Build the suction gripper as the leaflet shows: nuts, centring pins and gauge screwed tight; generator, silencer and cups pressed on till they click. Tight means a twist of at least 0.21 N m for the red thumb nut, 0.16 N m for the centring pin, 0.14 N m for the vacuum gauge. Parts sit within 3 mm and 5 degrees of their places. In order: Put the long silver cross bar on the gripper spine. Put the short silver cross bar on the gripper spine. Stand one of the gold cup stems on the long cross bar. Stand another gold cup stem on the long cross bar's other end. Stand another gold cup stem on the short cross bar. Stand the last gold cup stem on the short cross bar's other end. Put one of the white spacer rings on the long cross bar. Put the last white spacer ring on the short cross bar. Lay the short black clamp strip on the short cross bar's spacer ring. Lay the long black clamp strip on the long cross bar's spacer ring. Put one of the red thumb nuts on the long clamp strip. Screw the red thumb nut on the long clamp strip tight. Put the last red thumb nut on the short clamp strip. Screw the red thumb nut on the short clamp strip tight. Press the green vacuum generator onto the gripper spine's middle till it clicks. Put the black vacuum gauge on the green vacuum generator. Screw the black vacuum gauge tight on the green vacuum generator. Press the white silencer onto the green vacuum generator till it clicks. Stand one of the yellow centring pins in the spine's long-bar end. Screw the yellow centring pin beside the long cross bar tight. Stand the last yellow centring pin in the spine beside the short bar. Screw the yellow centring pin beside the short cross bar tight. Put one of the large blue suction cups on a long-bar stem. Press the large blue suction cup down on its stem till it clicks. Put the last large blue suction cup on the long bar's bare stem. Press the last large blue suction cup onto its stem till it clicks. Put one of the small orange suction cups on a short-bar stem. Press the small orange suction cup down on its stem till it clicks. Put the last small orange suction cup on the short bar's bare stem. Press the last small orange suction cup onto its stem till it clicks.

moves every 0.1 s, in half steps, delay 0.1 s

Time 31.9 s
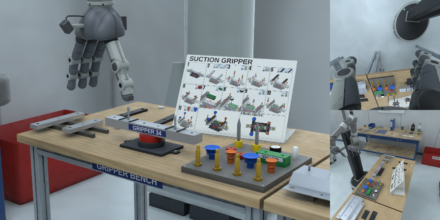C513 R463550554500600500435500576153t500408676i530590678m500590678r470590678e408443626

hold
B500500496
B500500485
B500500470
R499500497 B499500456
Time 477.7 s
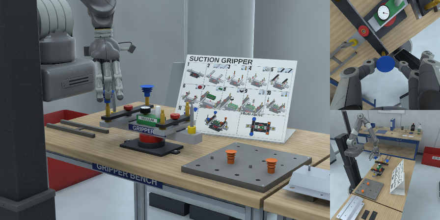C513 R450582685504599490521490403031t500472675i530605672m500527678r470595676e385444658

R500508500
hold
hold
R501506498
R501508498
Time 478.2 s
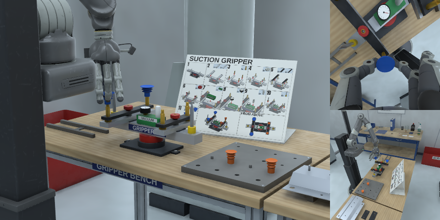C513 R450583685504599490521490403031t500472675i530605672m500527678r470595676e386444659

hold
R500504500
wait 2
Rt500515495i500502499m500474490
Rt500499500i500501500m500499500
Rt500498500m500501500
Rt500497500m500502500
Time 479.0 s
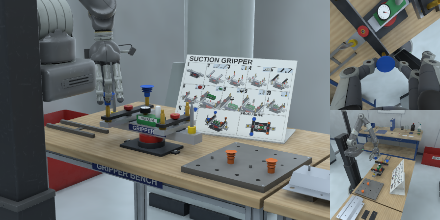C513 R450583685504599490521490403034t500471675i530606672m500528678r470595676e386444660

Rt500497500m500502500
Rt500492500i500506496m500508500r500509496
Rt500488501i500512491m500512500r500516492
Ri500510493m500510500r500522488
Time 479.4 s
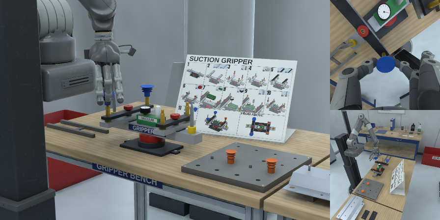C513 R450584685504599490521490403044t500466675i530606671m500533678r470599674e386445660

Ri500513490r500519488
Ri500512491r500513490
Rt500498500i500508494
Ri500505496r500505496
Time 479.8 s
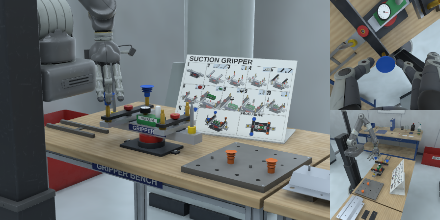C513 R450584685504599490521490403060t500458676i530619662m500541678r470619662e386445660

Ri500505496
hold
Rr500505496
Ri500503497
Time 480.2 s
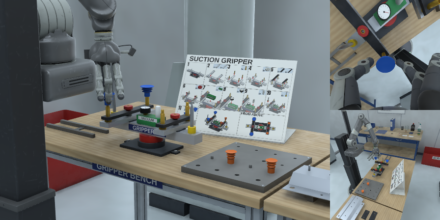C513 R450584685504599490521490403061t500457676i530622659m500541678r470622660e386445660

hold
R501486498r500501499
R501464498i500503497
R503452486
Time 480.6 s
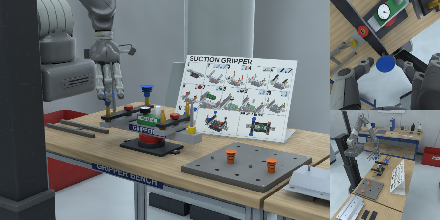C513 R450581685504599490521490403061t500457676i530622659m500541678r470625657e385443657

R508452461
R513472451i500504496
R510502456500500500500
R507520472
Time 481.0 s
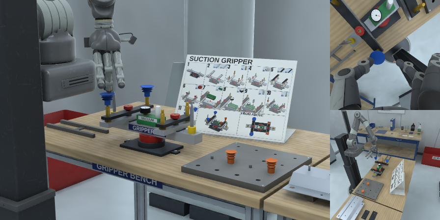C513 R452574677504600491521491403061t500457676i530622659m500541678r470625657e387437648

R503524488
R500522496
R502528496
R501526498
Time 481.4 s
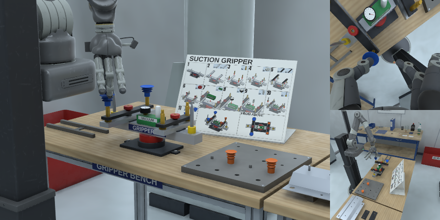C513 R453577675503600493521492403061t500457675i530622659m500541678r470625657e390437650

hold
Rt500499502
hold
Rt500498503
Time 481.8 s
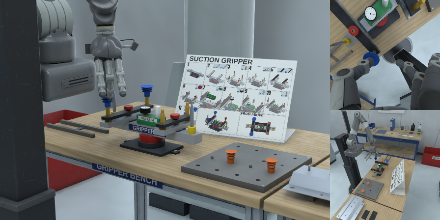C513 R453578675503600495521495402060t500458674i530622659m500541678r470625657e391436649

R504506495t500503502i500503498m500495500
R510486494
R536476491t500505500m500495500
R574474485t500505500m500495500
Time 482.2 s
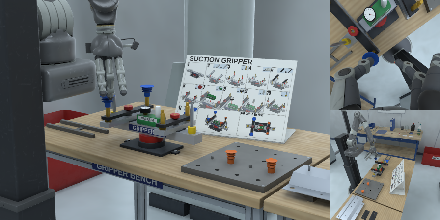C513 R454576674503600493521492403055t500459676i530624658m500537678r470625657e391436649

R603486476t500504499i500500501m500494499r500499501e548512552
R613498468499500502500t500514497i500495504m500479494r500496504e544534579
R610506462t500504499i500499501m500494498r500499500e542552592
R602510459t500500501i500501499m500504501r500501499e548558590
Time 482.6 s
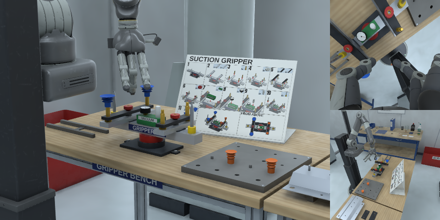C513 R477573668502600491521491403034t500467675i530621660m500525676r470623658e402442664

R599510457t500496501i500503497r500503497e569544569
R599512457t500497501i500505496m500507502r500503497e591524542
R600514455i500504496r500504496e604516524
R601514453501500498500r500505496e607518514
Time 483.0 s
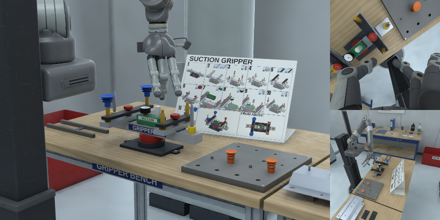C513 R499576658502600491521491403044t500466676i530621661m500533678r470621660e422449675

R603516452503500499500r500505496e607522508
R604520450i500505496e609528504
R604526450
R601540451i500504497
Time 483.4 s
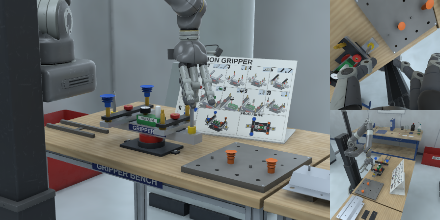C513 R522581647501600492522492403044t500465676i530623658m500533678r470624657e447456676

R598552454501500498500i500501499
R583568462
R563580471i500499501
R537576483i500501499
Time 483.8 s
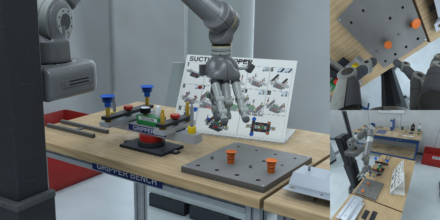C513 R542594637500600492522492403044t500465676i530624658m500533678r470624658e470469675

R519562494
R507542499501500498500i500501499
R501524503
R499510502
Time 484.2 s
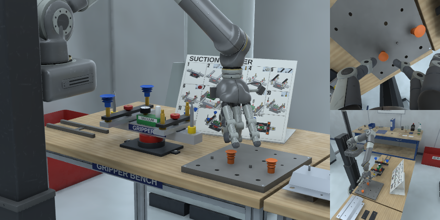C513 R546607635500600493522493403044t500465676i530623658m500533678r470624658e477476674

hold
Ri500502498
hold
hold
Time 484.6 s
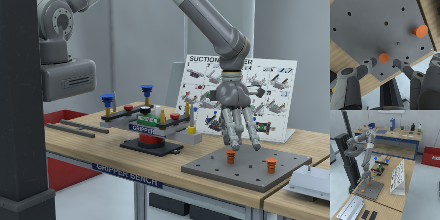C513 R546607636501600493522493403044t500465676i530623659m500533678r470624658e476476674

hold
R500520500
R500540500501500498500
R500542500
R500532500e512524503
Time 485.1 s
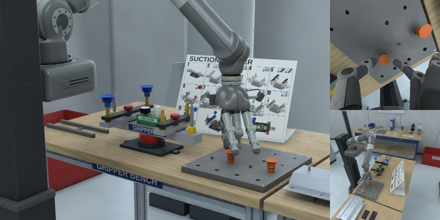C513 R546613636502600493522493403044t500465676i530623659m500533678r470624658e479480675

R500516500e505516504
R500504500
hold
hold
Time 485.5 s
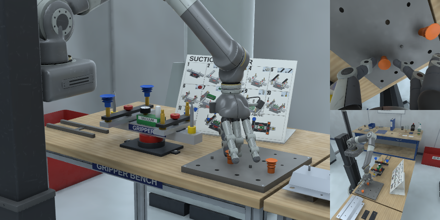C513 R546616635502600493522493403044t500465676i530623659m500533678r470624658e479482675

Rt500505500i500502498m500495500r500501499
hold
hold
Rt500505500m500495500
Rt500505500m500495500
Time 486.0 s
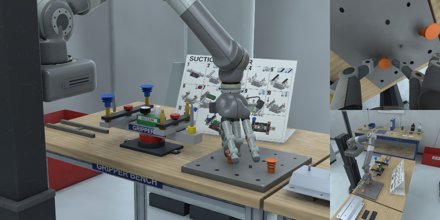C513 R546616636502600493522493403035t500470676i530622659m500528678r470623659e479482675

Rt500505500
Rt500505500m500495500
Rt500505500m500495500
Rt500505500
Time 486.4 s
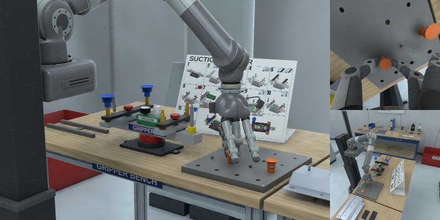C513 R546616636502600493522493403025t500475676i530622659m500523678r470623659e479482675

Rt500505498i500502498m500491497r500501499
Rt500516493i500499501m500473488r500498501
Rt500527487i500495504m500458477r500495504
Rt500529486i500492506m500456475r500492506
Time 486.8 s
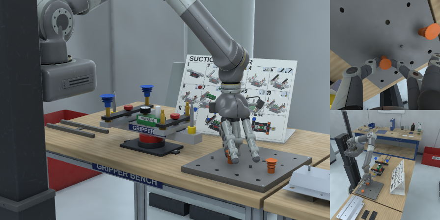C513 R546616636502600493522493403020t500478675i530621661m500520677r470620661e479482675

Rt500529486i500491507m500457475r500494505
Ri500492506m500459476r500496503
Ri500492505m500460477r500498501
Ri500495503r500498501
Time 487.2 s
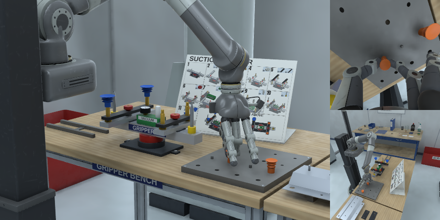C513 R546616636502600493522493403015t500479674i530611668m500518676r470610669e479482675

R499488502i500496502r500498501
R496466503i500494503r500495503
R488444516500502500500
R475430541i500493503m500458476r500495503
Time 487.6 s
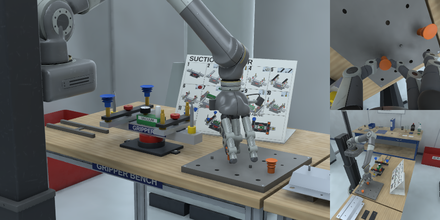C513 R545609637502600493521493402017t500479674i530603673m500519677r470605672e475477676

R462426564499502502500i500494503r500496502
R454428577497504501500i500494503
R449434582497504501500
R447438586497504501500i500497501m500456475r500497501
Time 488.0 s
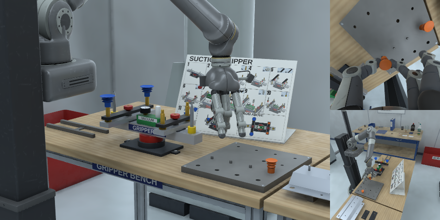C513 R537595651503600493519492402018t500479674i530597675m500520677r470601674e457467681

R446440589497504501500e408482524
R445444591496504503500r500497501
R445450591497504501500r500496502
R448458588499506502500
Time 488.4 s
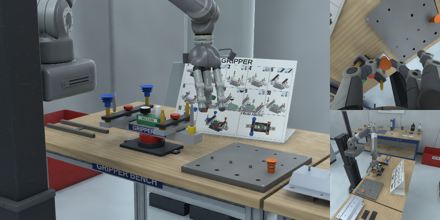C513 R525582670502600491516490402019t500478675i530594676m500520677r470598675e436462685

R454472577499504502500
R465494559499502502500
R480508537
R492514516
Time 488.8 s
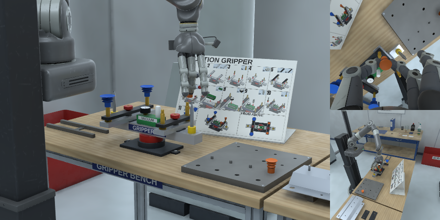C513 R516577686502599490513490401019t500478675i530594676m500520677r470595676e427463687

R498512504
R500506500500500500500
hold
hold
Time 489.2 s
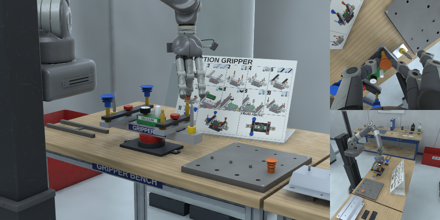C513 R515579687501599490513490401019t500478675i530594676m500520677r470595676e427464687

hold
hold
R498504499498500499500
R497510501496500498500
R499512502497500496500
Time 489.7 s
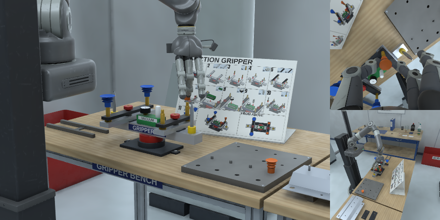C513 R515580687502599488513488402019t500478675i530594676m500520677r470595676e427465688

R500510500
R500510500
R500512500
R500508500
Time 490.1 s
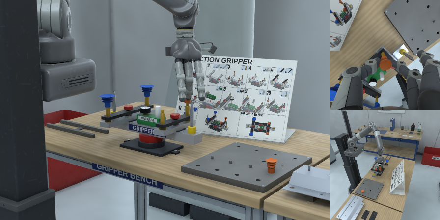C513 R515583687503599488513488402019t500478675i530594676m500520677r470595676e426467689

hold
hold
R500506500
R500510500
hold
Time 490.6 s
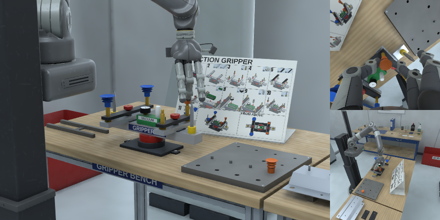C513 R515583687503599488513488402019t500478675i530594676m500520677r470595676e427467689

hold
Rt500522491m500465483
Rt500508498m500487496
Rt500499500m500500501
Rt500498500m500501500
Rt500497500m500502500
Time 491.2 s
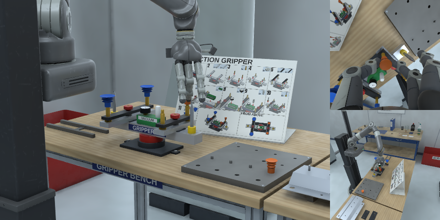C513 R515583687503599488513488402022t500477675i530594676m500522678r470595676e427467689

Rt500496500m500503499
Rt500488500i500514493m500511499r500514492
Rt500490501i500517491m500510500r500520488
Ri500521488m500507500r500521487
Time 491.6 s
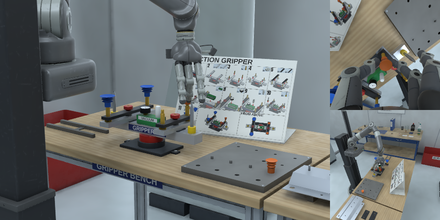C513 R515584687503599488513488402035t500470675i530601673m500528678r470601673e427468689

Ri500517488r500516489
Ri500513490r500511491
Ri500506495r500507494
Ri500503497
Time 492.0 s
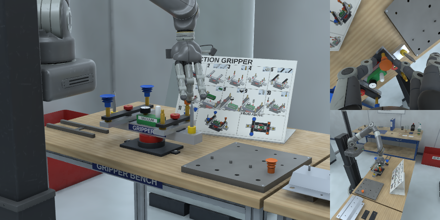C513 R515584687503599488513488402044t500466676i530620661m500533678r470622659e427468689

Ri500505496
Rr500501499
R498496499r500501499
R498476499
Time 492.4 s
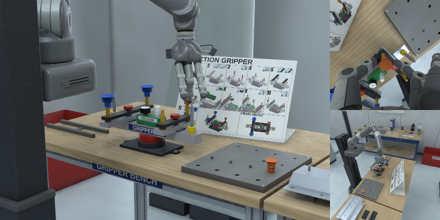C513 R515584687503599488513488402044t500466676i530624658m500533678r470624657e427467689

R500456496
R503450479
R506458461
R506484461
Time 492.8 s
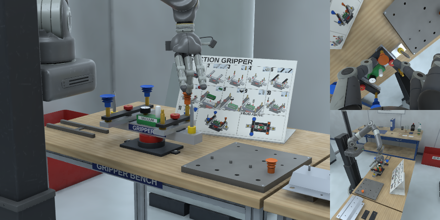C513 R515575684504599488513488402044t500465676i530624657m500533678r470624657e425461685

R504512469
R503524484
R503524495
R501526498
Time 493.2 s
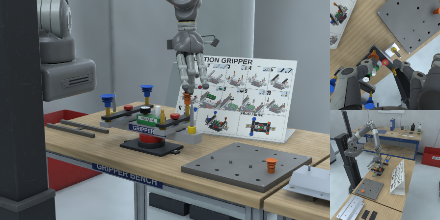C513 R516576678503599489513489402043t500467675i530624657m500533678r470624657e428460685

R501530498t500497501
R500524500t500496501
Rt500494502
Rt500493503
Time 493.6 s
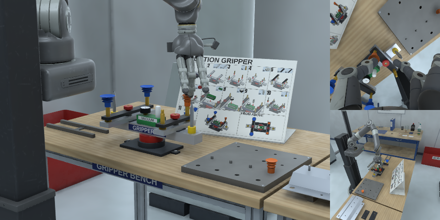C513 R516578679503600491513490401041t500469674i530624657m500533678r470624657e428461685

Rt500492503
R502516496t500491504
R503500493t500491504e493516510
R511486487t500491504
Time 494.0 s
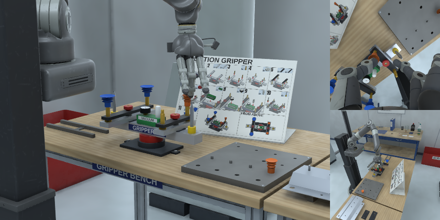C513 R516577678503600491513490401043t500466675i530624657m500533678r470624657e428461685

R533486465
R555494438t500501500
R571512423499500502500t500504498
R574524420502500501500t500505498
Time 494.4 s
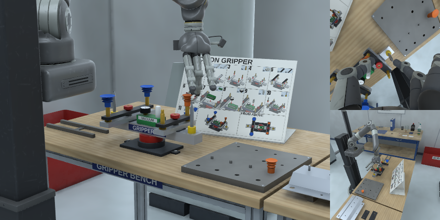C513 R525576668503599488513488402049t500460678i530624657m500533678r470624657e439461683

R572530420503502499500
R571532419503500499500
R572534420503500499500
R572536420
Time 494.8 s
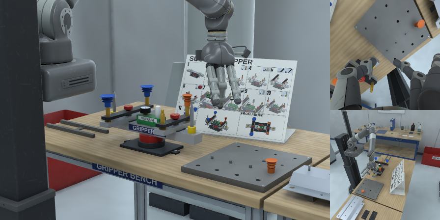C513 R541583650502599490513490401046t500464676i530624657m500533678r470624657e460465678

R572536421503500499500
R569538422e586538464
R569540422503500499500e584544461
R568544424503500499500e582546455
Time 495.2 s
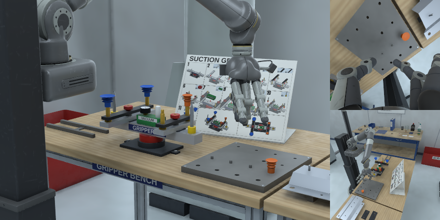C513 R557592632501600491513491401045t500464676i530624657m500533678r470624657e480474669

R563548430503500499500
R554550439
R538544458
R522536477
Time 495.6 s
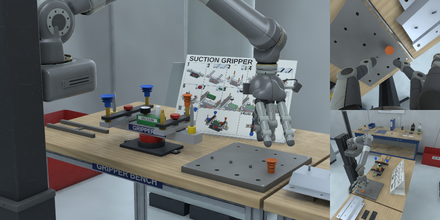C513 R571603616500600493513493401045t500464676i530624657m500533678r470624657e495484660

R511524492
R504514497
hold
R500502500
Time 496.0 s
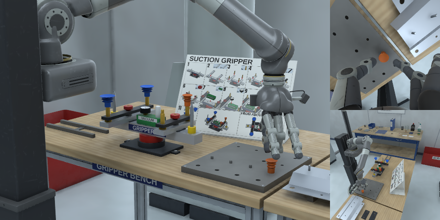C513 R572607615500600493513493401045t500464676i530624657m500533678r470624657e497487659

hold
hold
hold
R499520502
R501538503
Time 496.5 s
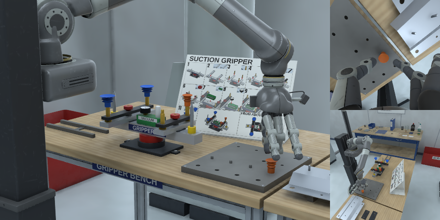C513 R572609615501600493513493401045t500464676i530624657m500533678r470624657e497488659

R502542501
R501532498
R498516499
hold
